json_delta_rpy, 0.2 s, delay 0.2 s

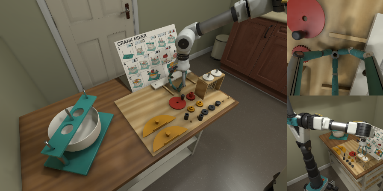R 362 -535 21, 0 0 -100, 64 -77 0, 18, tips 0 -15 198, 13 7 198, -14 8 198. Base. Camera 216 132 616, 35 -62 -70, -89 -45 -5

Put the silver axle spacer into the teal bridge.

{"arm": {"position": {"x": 15.5, "y": 26.7, "z": 24.9}, "grip": 0.02}}
